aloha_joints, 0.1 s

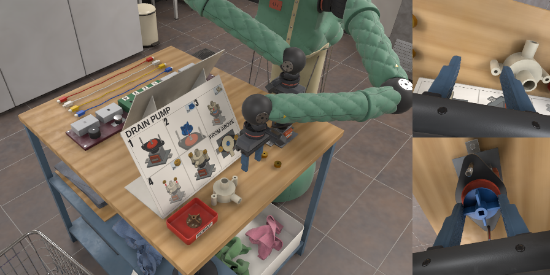R joints 106 2 -110 100 -77 69 -77, 616 250 119, -1 0 -100, -17 -99 0, 46. L joints 73 41 -69 85 76 -98 121, 899 274 103, 0 0 -100, 99 -17 0, 55. Torso joints 696. Base. Camera 1681 646 948, -62 -43 -65, -57 82 0
[1.282, 0.709, -1.203, 1.484, 1.324, -1.716, 2.119, 0.50, 1.856, 0.033, -1.914, 1.751, -1.337, 1.198, -1.347, 0.42, 0.696, 0.000, 0.000, 0.000]

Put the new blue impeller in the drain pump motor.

[1.282, 0.708, -1.203, 1.483, 1.324, -1.716, 2.119, 0.50, 1.850, 0.032, -1.920, 1.749, -1.346, 1.194, -1.345, 0.33, 0.696, 0.000, 0.000, 0.000]
